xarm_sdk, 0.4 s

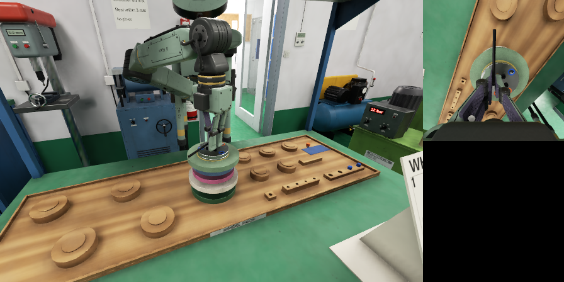R 722 9 184, 0 1 -100, -72 -69 -1, 4. Base. Camera 1175 -23 418, -89 6 -45, 7 100 -1
arm.set_servo_cartesian([722.4, 9.3, 184.0, -179.6, 0.3, -46.3])
arm.set_gripper_position(27)
base.move(0.0, 0.0, 0.0)

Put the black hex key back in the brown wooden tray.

arm.set_servo_cartesian([721.0, 9.4, 191.9, -179.8, 0.3, -46.3])
arm.set_gripper_position(0)
